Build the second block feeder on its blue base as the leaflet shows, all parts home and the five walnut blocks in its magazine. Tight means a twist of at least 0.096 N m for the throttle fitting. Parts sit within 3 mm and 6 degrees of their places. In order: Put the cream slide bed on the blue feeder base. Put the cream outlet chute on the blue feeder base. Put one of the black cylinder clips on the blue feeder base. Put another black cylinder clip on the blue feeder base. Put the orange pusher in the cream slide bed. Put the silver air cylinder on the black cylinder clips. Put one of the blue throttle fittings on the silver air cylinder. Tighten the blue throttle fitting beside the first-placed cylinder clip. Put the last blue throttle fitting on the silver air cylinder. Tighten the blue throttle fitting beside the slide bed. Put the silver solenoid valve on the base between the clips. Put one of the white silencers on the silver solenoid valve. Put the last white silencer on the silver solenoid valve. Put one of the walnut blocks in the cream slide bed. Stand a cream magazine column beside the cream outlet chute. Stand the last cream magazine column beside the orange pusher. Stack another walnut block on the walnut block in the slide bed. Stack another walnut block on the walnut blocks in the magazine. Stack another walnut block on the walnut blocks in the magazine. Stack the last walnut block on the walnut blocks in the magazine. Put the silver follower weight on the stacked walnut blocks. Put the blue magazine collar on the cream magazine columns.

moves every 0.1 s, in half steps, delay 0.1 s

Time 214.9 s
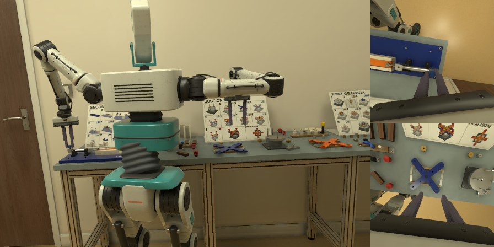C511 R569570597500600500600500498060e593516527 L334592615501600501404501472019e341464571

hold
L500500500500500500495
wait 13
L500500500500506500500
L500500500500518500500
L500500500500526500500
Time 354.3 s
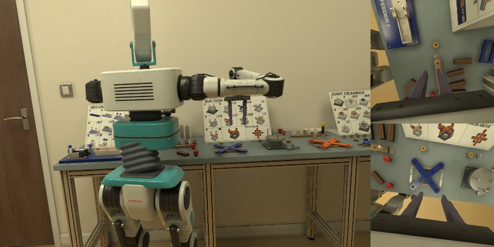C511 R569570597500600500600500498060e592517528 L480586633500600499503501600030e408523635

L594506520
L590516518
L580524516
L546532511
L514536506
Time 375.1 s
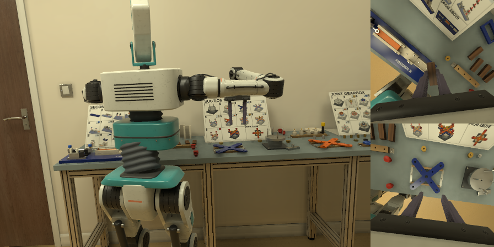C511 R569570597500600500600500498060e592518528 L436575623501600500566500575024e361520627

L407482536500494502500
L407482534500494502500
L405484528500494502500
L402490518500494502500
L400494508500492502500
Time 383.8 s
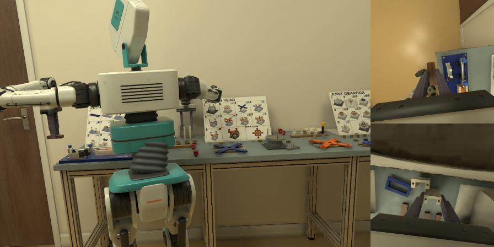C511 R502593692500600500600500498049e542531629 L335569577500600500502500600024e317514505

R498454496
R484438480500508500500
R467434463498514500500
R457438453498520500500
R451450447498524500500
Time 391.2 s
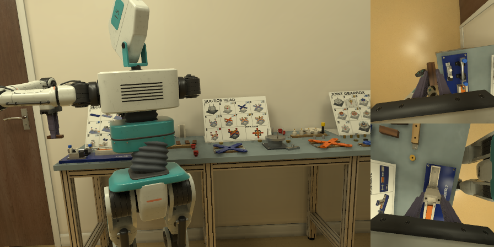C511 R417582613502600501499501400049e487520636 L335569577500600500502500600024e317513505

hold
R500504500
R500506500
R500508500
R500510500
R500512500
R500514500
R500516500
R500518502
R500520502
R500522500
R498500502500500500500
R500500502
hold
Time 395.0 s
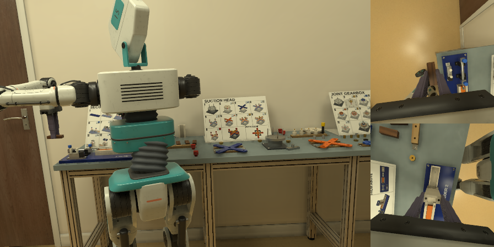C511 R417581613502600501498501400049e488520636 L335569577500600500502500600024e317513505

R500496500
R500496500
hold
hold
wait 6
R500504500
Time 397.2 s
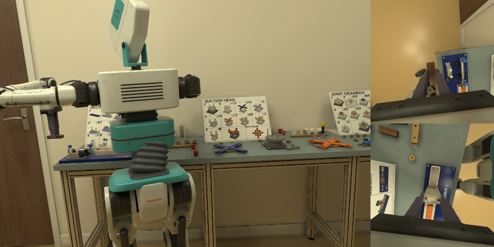C511 R417582613502600501498501400049e488521636 L335569577500600500502500600024e317513505

R500520500
hold
R500522500
R500524500
R500526500
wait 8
R500528500
R500530500
R500532500
hold
R502532500
R502522500
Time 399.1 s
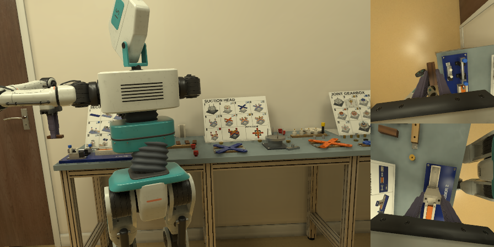C511 R417583613502600501498501400050e488522636 L335569577500600500502500600024e317513505

R502522500
R502524500
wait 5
R502518500
R502512500
R502506502
R502502502500500498526
hold
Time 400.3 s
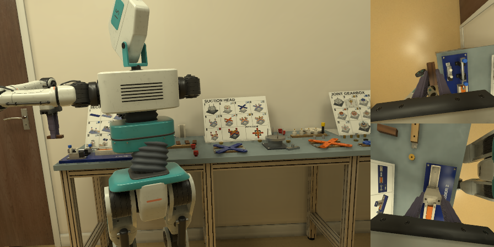C511 R417583613501600501498501400049e488521636 L335569577500600500502500600024e317513505

hold
hold
hold
hold
R500498498
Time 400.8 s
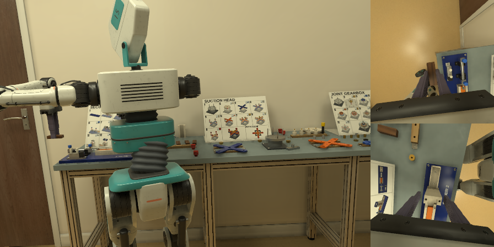C511 R417584614502600501498501400075e488521636 L335569577500600500502500600024e317513505

R500482498
R500466500
R500452500
R500448500
R500466498
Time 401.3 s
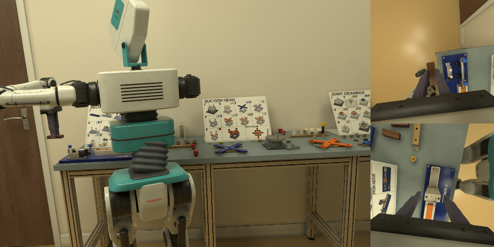C511 R417575613502600501498501400075e487516636 L335569577500600500502500600024e317513505

hold
hold
hold
hold
R516496516500492500500e518486506
R533492531500484498500e536470509
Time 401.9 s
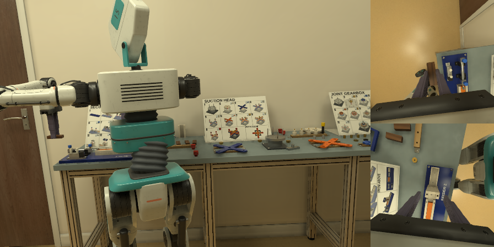C511 R418572613502600501499501400075e489514636 L335569577500600500502500600024e317513505

R545488547500476496500 Le500504500
R555488557500472494500e552488509
R555492559502470494500 Le500510502
R549496555506470496500
R547504551506470494500
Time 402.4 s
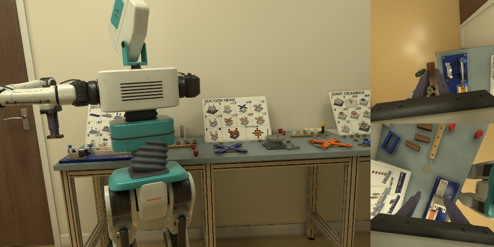C511 R431570627506600503524502403075e502511639 L335569577500600499502501600024e317513505

R545502553506468494500
R547504551506468494500
R549502551506470494500
R547502551506470496500
R547502553506470496500
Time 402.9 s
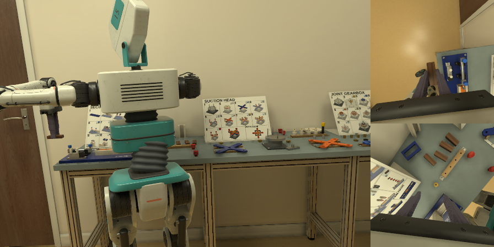C511 R445570642509599510552505414075e515511638 L335569577500600500502500600024e317513505

R547502551506470494500
R547502551506468494500
R545502551506468494500
R545500551506470496500
R547500551506470496500
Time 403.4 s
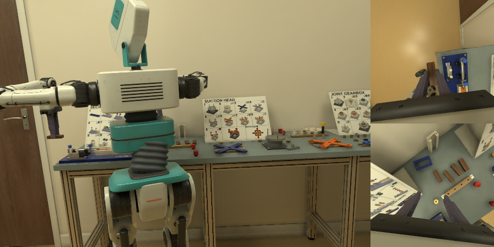C511 R458571656509598518575506434075e528511636 L335569577500600500502500600024e317513505

R547502551506470494500
R547502553506470494500
R545502553506470496500
R545502553506468496500e540494483
R545502551506468494500
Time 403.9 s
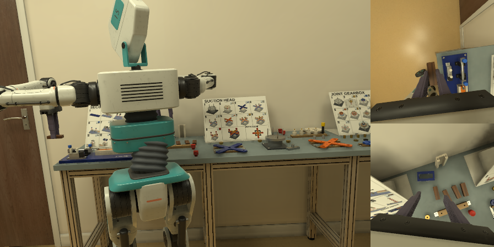C511 R471571670506597525591505459075e539511632 L335569577500600500502500600024e317513505

R545500551506470494500
R547502551506470496500e536514483
R547504551506470496500 Le500498500
R545506551506470496500
R541518553508474496500
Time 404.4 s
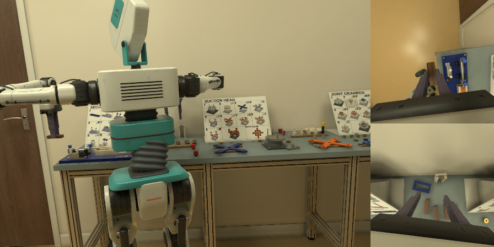C511 R484572685502595532599502488075e548513627 L335569577500600500502500600024e317513505

R537532557508480498500
R531540549506486498500
R521534538504492498500
R510524524504496500500
R504512512
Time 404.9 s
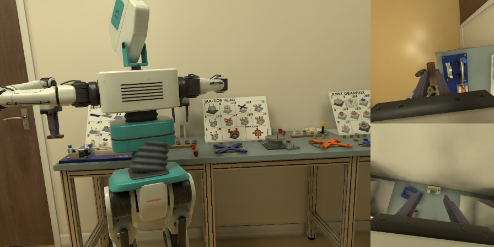C511 R492581697499593536600500503075e551517626 L335569577500600500502500600024e317513505

R502506504
R500502502
hold
hold
R500500500
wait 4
R500512504
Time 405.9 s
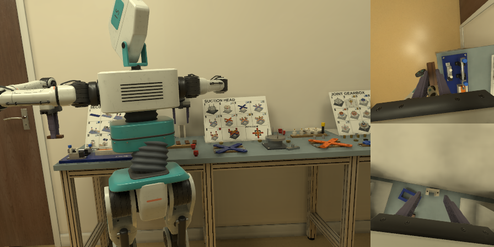C511 R492582699499593537600500503075e551517626 L335569577500600500502500600024e317513505

R500524510
R498538516e488506506
R498544520 Le500500500
R500540518
R500530514
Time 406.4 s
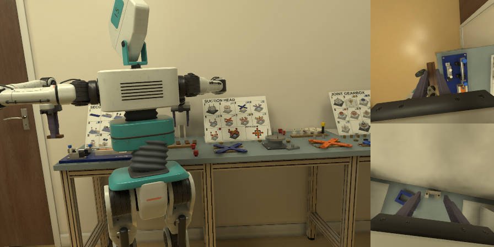C511 R492591702499593537600500503075e548521627 L335569577500600500502500600024e317513505

R500516510e494498504
R500510504
R500504502
hold
hold
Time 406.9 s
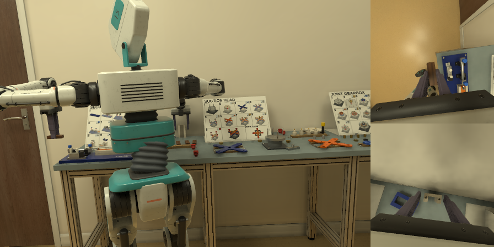C511 R492594704499593537600500503075e547521628 L335569577500600500502501600024e317513505

R500500500502500500460
R500500500500500500460
R502500500500502500460
hold
R500500500500500500460
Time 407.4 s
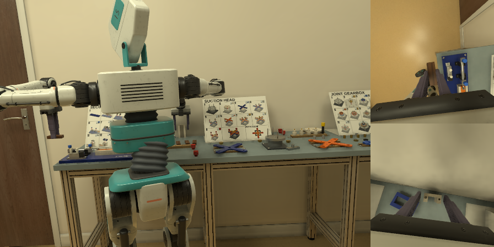C511 R492594704499593538600500502055e547521628 L335569577500600500502500600024e317513505

R500500500500500500460
R500500500500500500490
R500500500500500500490
R500500500500500500490
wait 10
R500478496
R496456492500498500500
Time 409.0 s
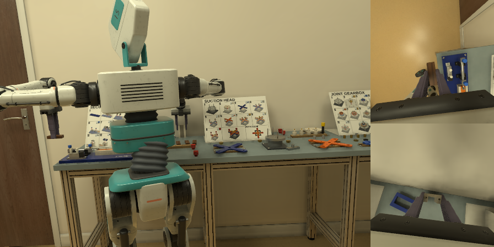C511 R492593704499593538600500502049e547521628 L335569577500600499502501600024e317513505

R484440480500492500500
R469436467498486500500
R455438455498482500500
R447446449500478498500
R439464447500474500500
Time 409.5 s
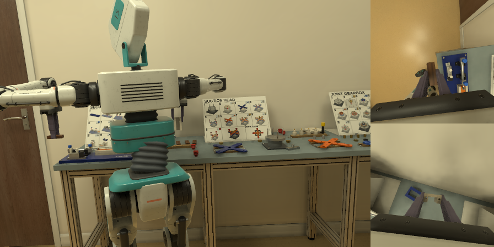C511 R483576694494593537599500516049e549515627 L335569577500600499502501600024e317513505

R435482449498470500500
R431494451498470500500
R429498453500470500500
R431500453500468500500
R431500451500468502500
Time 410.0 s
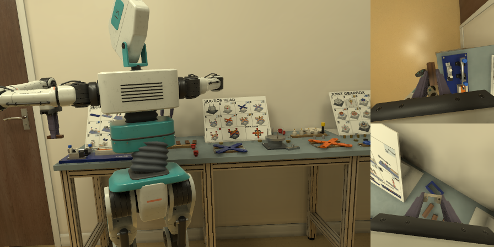C511 R464574681484593534590499544049e544514630 L335569577500600499502501600024e317513505

R431498451500468502500
R431498451500468500500
R431500449498470500500e464494515
R431502449498470500500
R433500451500468500500
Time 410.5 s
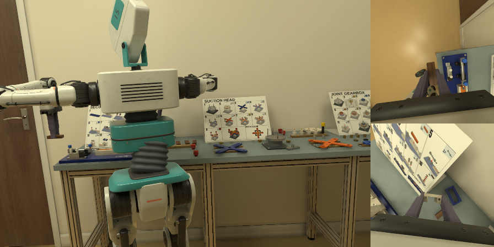C511 R445574667475593527573500569049e535514634 L335569577500600500502501600024e317513505

R433498451500468502500
R433498451500470502500
R433500451500470500500
R433500451500468500500
R435498451500468500500
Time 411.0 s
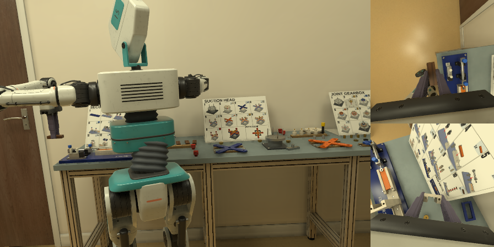C511 R426574654468593518549500587049e523514637 L335569577500600499502501600024e317513505

R437498447500470502500
R437500445500470502500
R441502443500468500500
R443502443500468500500
R443504443500470500500
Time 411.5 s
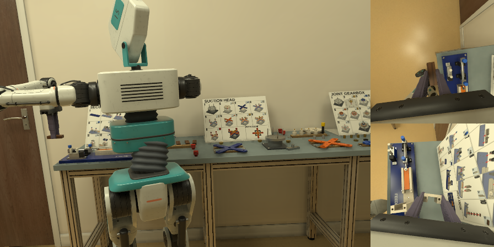C511 R409574638464593508520500598049e508515639 L335569577500600499502501600024e317513505

R447506439500472502500
R465508427500478502500
R484510418500486500500
R495510428498492500500
R497508444498496500500
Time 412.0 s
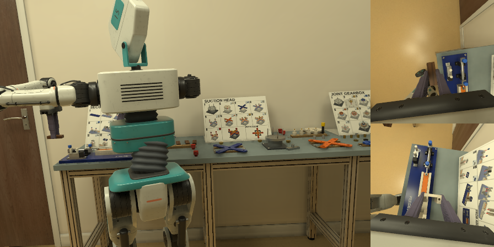C511 R401576619463593501502500600049e498517638 L335569577500600500502500600024e317513505

R499506464
R500502480500498500500
R500500492
R500500496
hold
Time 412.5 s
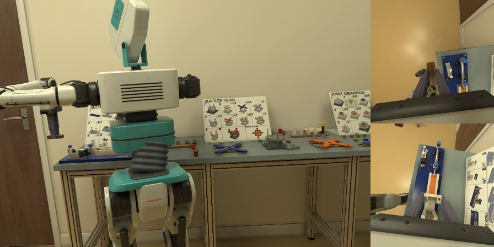C511 R400577614463593500501500600049e496517638 L335569577500600500502500600024e317513505

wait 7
R500502502
R498504502500500502500
R498508500
R500508500500502502500
R500508500
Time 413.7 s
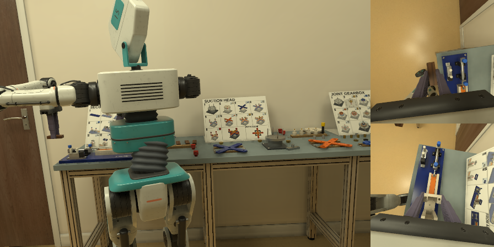C511 R400578614462592500501500600049e497518638 L335569577500600500502500600024e317513505

R500508500
R500510500
R500510500
R500508500
R500508500
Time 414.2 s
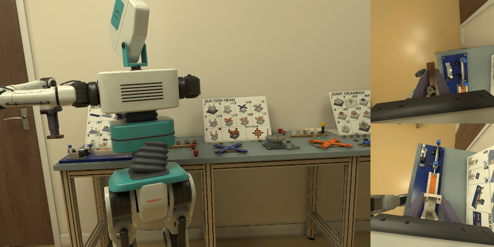C511 R400581614461592501502500600049e497519638 L335569577500600500502500600024e317513505

R500508500
R500508500
R500508500
R500508500
R500506500
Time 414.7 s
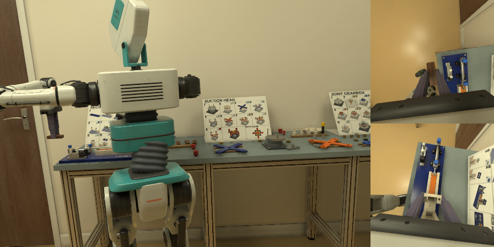C511 R400583614461592501502500600049e497521638 L335569577500600500502500600024e317513505

R500506500
R502508500
R502510500
hold
hold
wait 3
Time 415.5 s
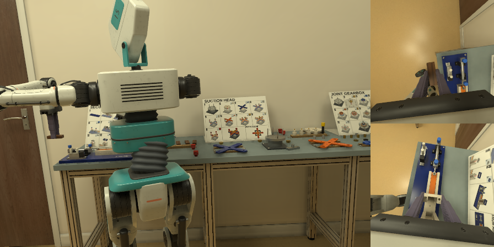C511 R400583614461592501502500600049e497521638 L335569577500600500502500600024e317513505

hold
hold
R500512500
R500514500
R502516500
R502520500
R502522500
R502524500
hold
R502526500
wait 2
R502518500
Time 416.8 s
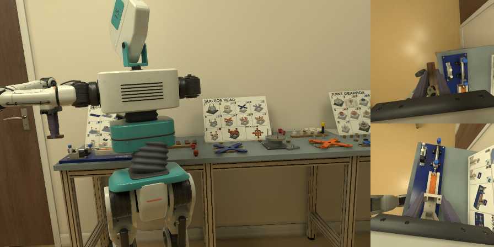C511 R400584614460592501502500600049e497521638 L335569577500600500502500600024e317513505

R502512500
R502506500
R502502500500500498526
hold
hold
hold
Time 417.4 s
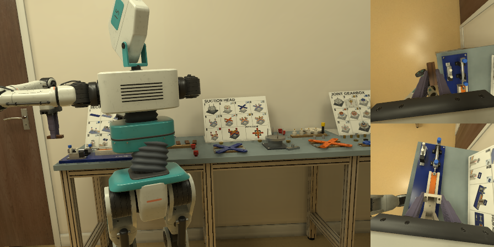C511 R400584614461592501502500600052e497521638 L335569577500600500502500600024e317513505

hold
hold
R500496500
R502480500
R504462500
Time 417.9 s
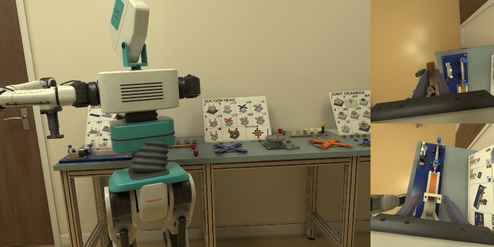C511 R400582614461592501502500600075e497520638 L335569577500600500502500600024e317513505

R506446500
R508442498
R506462500
R502488500
hold
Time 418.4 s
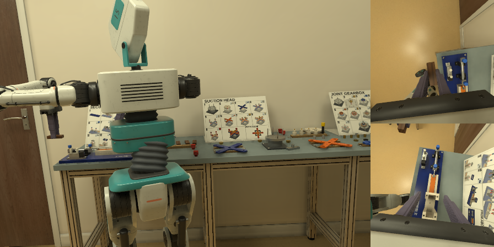C511 R402571614461592501502500600075e498514638 L335569577500600500502500600024e317513505

hold
R512498514500506496466 L512500506
R529496527498514494500 L524502512
R543492539498522492500 L536502517
R553492547498526488500 L544500521
R555492549498530486500 L548500521
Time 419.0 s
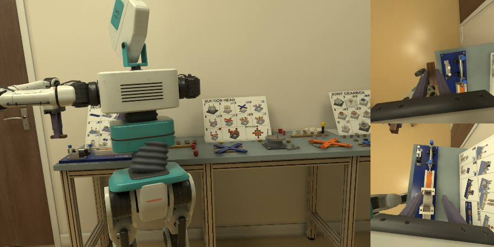C511 R409570620466594504514501599044e504512639 L341569580500600500502500600024e316514511

R555496547496530488500 L548500521
R551504541496530492500e536488499 L548500523500500498500
R547510535496530494500 L548500523
R545512531494532494500 L546500523
R545512531494532494500 L546500523
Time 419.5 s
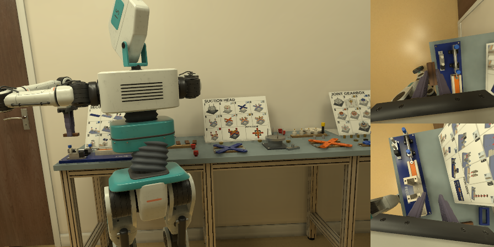C511 R423570631476597508542503591041e514510638 L354569586500600499502501600024e314516525

R545512531496530496500 L548500523
R545514531496530496500 L548500523
R545514531494532494500 L546502523
R545512531494532494500 L546502523
R545510531494530496500 L548502521e511500556
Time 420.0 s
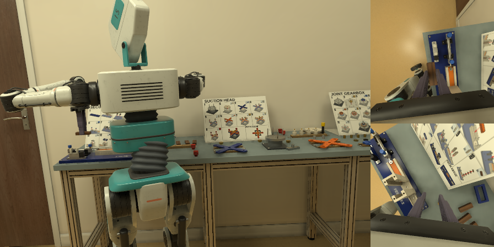C511 R436574640483598509568505573041e522511637 L367569592500600499502501600024e316519542

R545512531496530496500 L548500521
R545512529496530494500 L548500523
R543512531494530494500 L546500523
R543514531494532496500 L546500523
R545514529496532496500 L548500523502500498500
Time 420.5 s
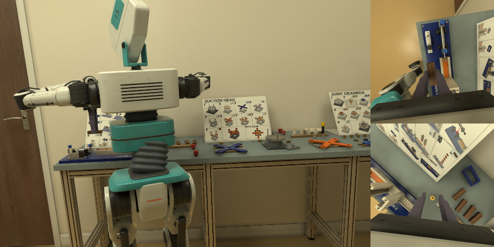C511 R448577648490599508586505550041e530512635 L381569598500600499502501600024e321519558

R545512531496530496500 L548502523
R543512531494530496500 L546504523
R543512531494532496500 L546506523
R545512529496530494500 L546508523e529486545
R545512529496530494500e516498494 L546508523e529474543
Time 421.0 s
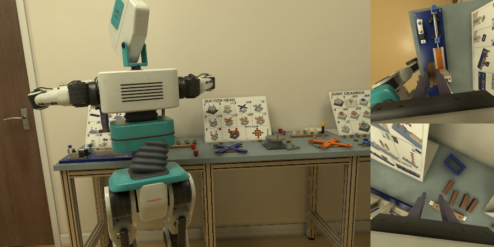C511 R460581657496600505598503522041e536515634 L394570605501600500502500600024e329519572

R543514529494530496500 L548504523
R541532529496528498500 L547504525
R539558525496524498500 L544508523
R530560519498518498500 L536508519
R522548514498512500500 L528506515
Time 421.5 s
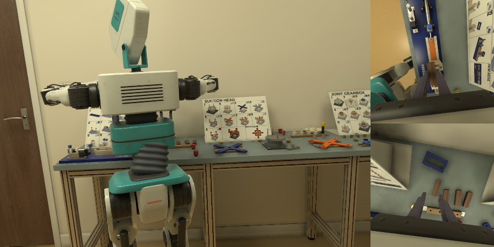C511 R471590664499600500600501496041e539518632 L407572611501600500502500600024e338517582

R514530508500508500500 L518502510
R508516504 L510500506
R502506502
R500502502500500500500
hold
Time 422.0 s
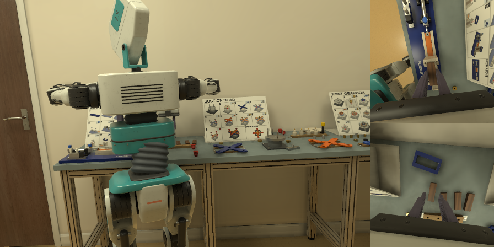C511 R474596666499600500600501491041e540520631 L410573613501600500502500600024e341517584

hold
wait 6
L500502500
L498504502498500502500
L498506502
L500506500
